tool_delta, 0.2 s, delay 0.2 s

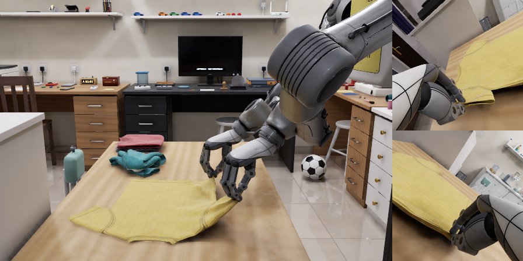R 54 414 1142, -14 99 0, -99 -14 2, 0, tips 18 47 132, 25 60 135, 6 58 134, -11 55 132. L 99 373 886, -10 99 -4, 94 11 33, 0, tips 18 -47 132, 25 -60 135, 7 -60 134, -11 -56 132. Base. Camera 1222, 0 24 97, 100 0 0

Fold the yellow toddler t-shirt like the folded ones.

R500482504497500500500t500508497i499492497m500498499r500501500 L491527509502499495500t500492497i499506498m500503499r500500500 B500500500
